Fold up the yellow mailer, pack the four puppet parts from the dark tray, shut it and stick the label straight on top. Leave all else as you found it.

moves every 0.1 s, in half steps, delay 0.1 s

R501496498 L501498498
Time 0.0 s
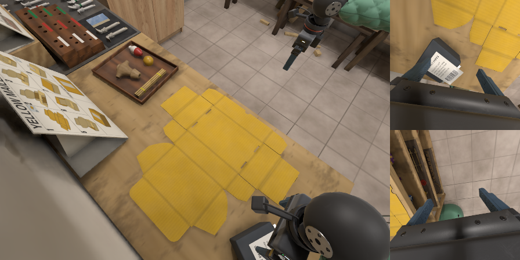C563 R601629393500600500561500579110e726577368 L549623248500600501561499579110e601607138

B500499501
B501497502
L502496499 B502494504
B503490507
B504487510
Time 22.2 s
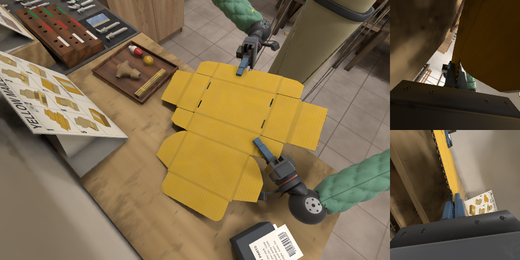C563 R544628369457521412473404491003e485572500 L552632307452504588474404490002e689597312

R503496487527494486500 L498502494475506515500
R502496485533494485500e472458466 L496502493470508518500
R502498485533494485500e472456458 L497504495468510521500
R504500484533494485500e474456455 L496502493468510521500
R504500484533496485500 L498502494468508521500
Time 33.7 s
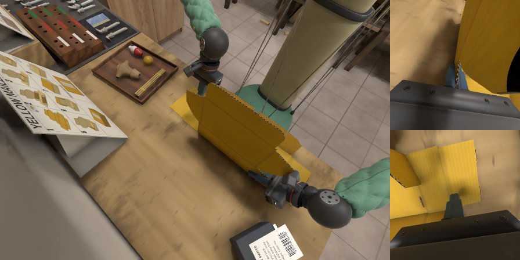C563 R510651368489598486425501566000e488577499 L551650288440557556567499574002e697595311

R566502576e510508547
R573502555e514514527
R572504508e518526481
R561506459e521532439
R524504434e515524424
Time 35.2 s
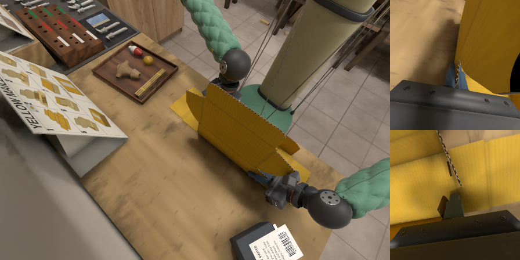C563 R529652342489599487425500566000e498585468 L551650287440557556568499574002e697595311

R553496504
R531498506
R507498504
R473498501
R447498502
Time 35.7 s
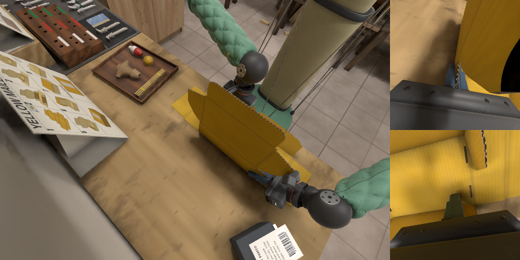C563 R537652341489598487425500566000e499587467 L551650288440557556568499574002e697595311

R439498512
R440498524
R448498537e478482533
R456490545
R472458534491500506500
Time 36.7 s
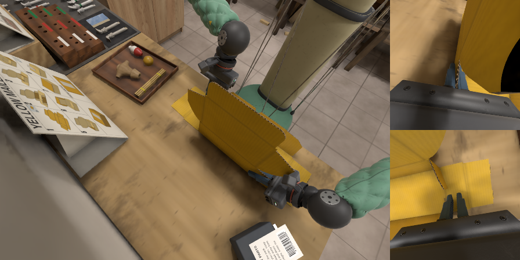C563 R518636350476593472425501566032e489578484 L551650288440557556568499574002e697595311

R519494487477500521500
R519494487478500518500
R512496493487500512500
R504496499495500505500
R501498502
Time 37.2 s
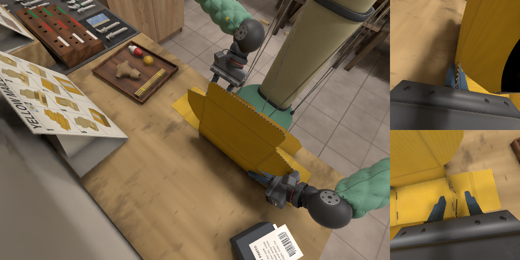C563 R522634347463582457425500566046e492582485 L551650288440557556568499574002e697595311

hold
R501502504
R505526505500502500500
R511552503500504500500e518518491
R513562501e522522488
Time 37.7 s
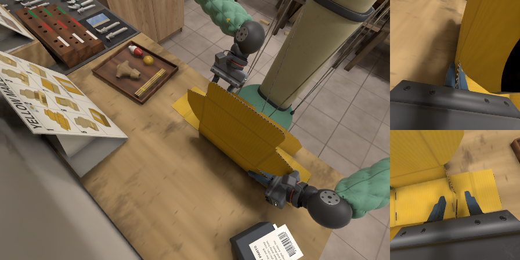C563 R522637347462582457425500566046e493583486 L551650288440557556568499574002e697595311

R510558497498502501500e522522488
R504548501500502500500
R498534501
R489516490
R481502482498500501494
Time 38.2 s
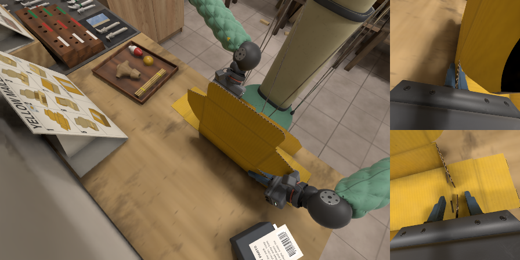C563 R523652346461582458427500568046e498588484 L551650288440557556568499574002e696595311

R477502477
R477506477e497496474
R477508477500500500500e497494474
R482508480500500500476e502498477
R494504485e507502480
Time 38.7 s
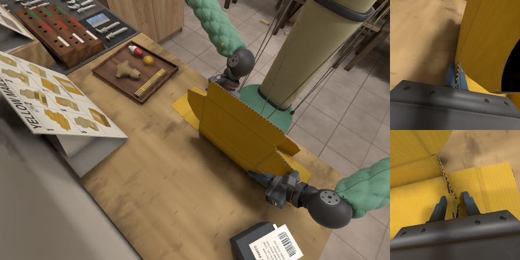C563 R517653339462583458427500568030e497587479 L551650288440557556568499574002e696595311

R506502490499500502481e507506481
R510502491e507508481
R507504496e507506486
R504504499
hold
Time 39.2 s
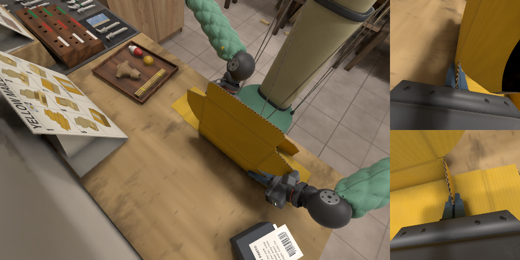C563 R519653337462583458426500568003e498588477 L551650288440557556568499574002e696595311

hold
L501498502498500501531
hold
hold
hold
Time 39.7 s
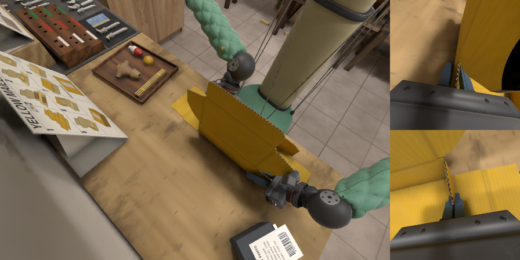C563 R519653337462583458426500568003e498588477 L551650288440557556568500574033e697595311

hold
hold
L511496495498500499500
L534494479494500493500
L545492474491496490500
L545490482491488490500
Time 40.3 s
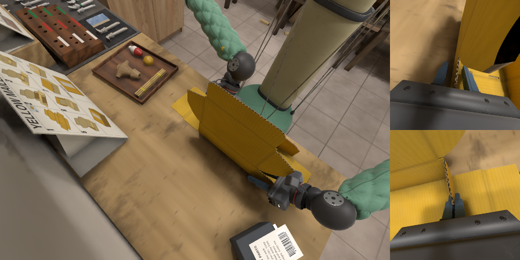C563 R519653337462583458426500568003e498588477 L555650284441561553567500574033e701592309

L533494499493480489500
L522496511493472489500
L511496518494466491500
L510496520494466491500
L505496519495466491500
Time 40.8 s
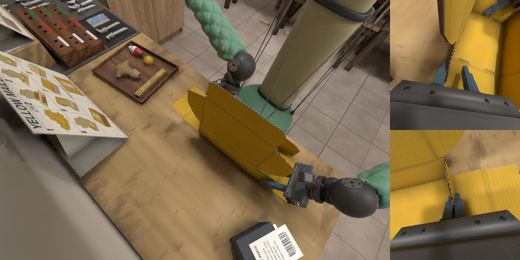C563 R519653336462582458426500568003e498588477 L562649285437570535548499588034e715588310

L502494516495466489500
L500494516497466488500
L500494515497466490500
L498496515497466488500
L498498515499466488500
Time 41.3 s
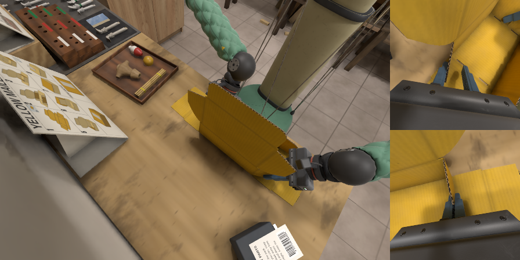C563 R519653336462583458426500567003e498588477 L563649289437577511517499599034e719590313

L498496515499466488500
L498496515499466488500
L494496516501468487500
L493496514502466485500
L493496514503466487500
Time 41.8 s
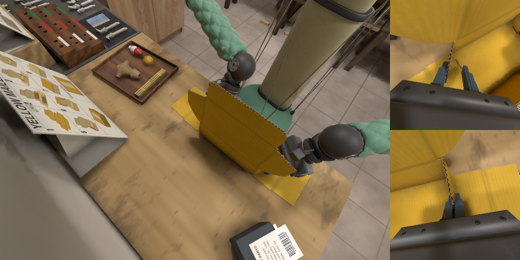C563 R519653336462583458426500567003e498588477 L562648291445583494488499599034e716596320

L493496514503466489500
L496498516503466489500
L493498514503466489500
L492498515504466491500
L492498515504466493500
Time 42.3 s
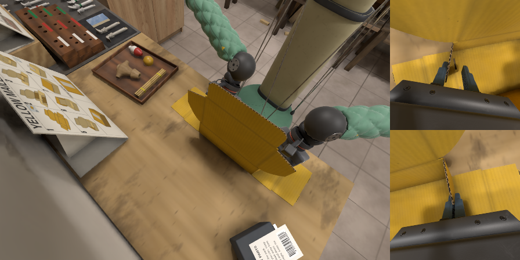C563 R519653336462583458426500567003e498588477 L560648294460589479454500589034e705607330

L492498517506466492500
L490498517504466493500
L481498524504470493500
L466496534508478492500
L451496534508488492500
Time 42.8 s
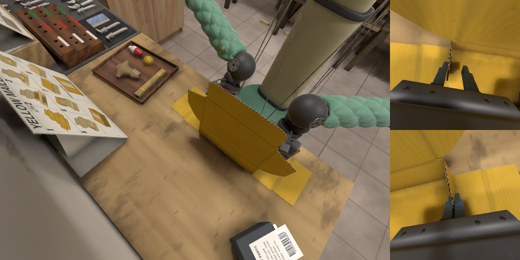C563 R519653336462582458426500567003e498588477 L557648298471592473431499572034e696613337

L443496526508496492500
L454496512507500494500
L477496506
hold
hold
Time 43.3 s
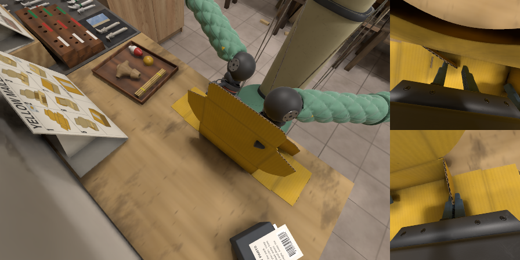C563 R519653336462582458426500568003e498588476 L546648303478595477427499568033e680616339

hold
hold
L532500498500502500500e526492489
L565500495500506500500
L581498487500514500500
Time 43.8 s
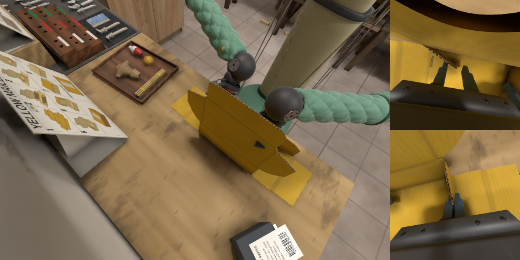C563 R519653336462582458426500568003e498588476 L551648302478595478427500569033e688615337

L582498482501518498500
L586504487505502495500
L590508495508484492466
L595506483510484491500
L598502465508492492500
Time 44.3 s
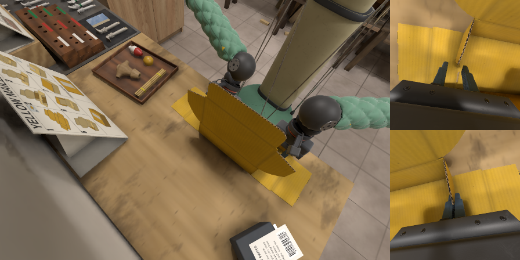C563 R519653336462582458426500568003e498588477 L571649299481596482429499571033e705611336

L599502467506496492500
L596502489507500494500
L587502531
L560502569501500498500
L504506578
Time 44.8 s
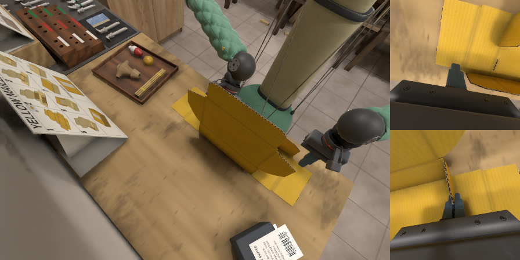C563 R519653336462582458426500568003e498588477 L597650296486598487427499568000e727603336

L448508561
L427506522
L428502478
L426498464
L422494473
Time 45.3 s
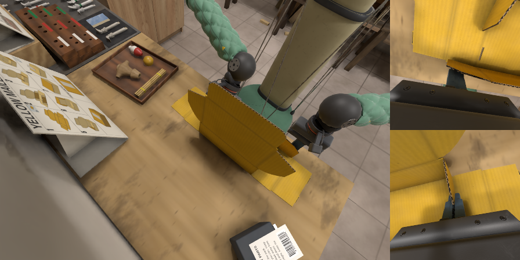C563 R519653337462582458426500568003e498588476 L587652305488598487427499568000e717609339

L421494498
L423496523
L439496549
L452494562
R501504502498500501500 L476496566
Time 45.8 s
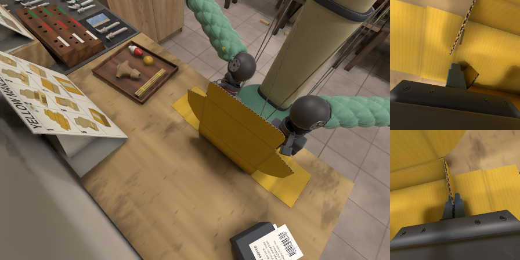C563 R519653336462582458427500568003e498588476 L566652308488598488427499568000e695615340

L496498555
L501498535
L500498508
L502498477
L507498448
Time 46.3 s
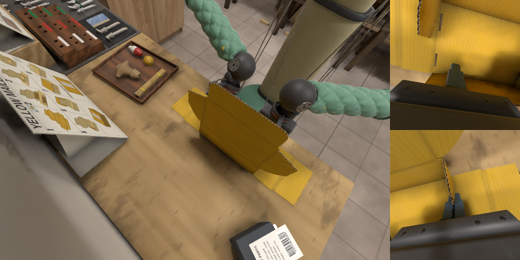C563 R519653336462582458426501567003e498588476 L564652317487598488427499568000e695617342

L517496440
L529496447
L544498455
L549498466
L532498481
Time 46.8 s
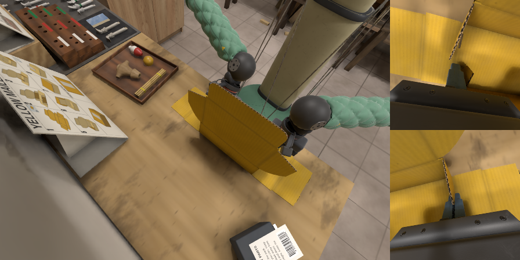C563 R519653336462582458426501568003e498588477 L570652303487598488427499568000e700613338

L509498495
hold
hold
hold
hold
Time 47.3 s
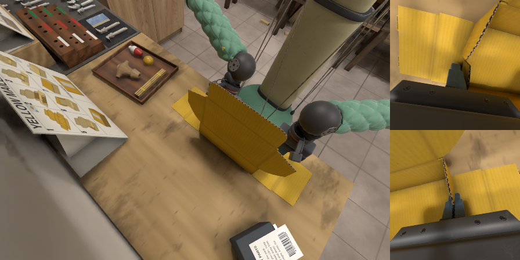C563 R519653336462582458426501568003e498588476 L574652300487598487427499568000e703612337

hold
R497502503495500497500 L517472485511500510500
R497500505492500494500 L533450468524500519500
R497500505492502494500 L543440460528500521500
R499498504492500494500 L540440462528500521500
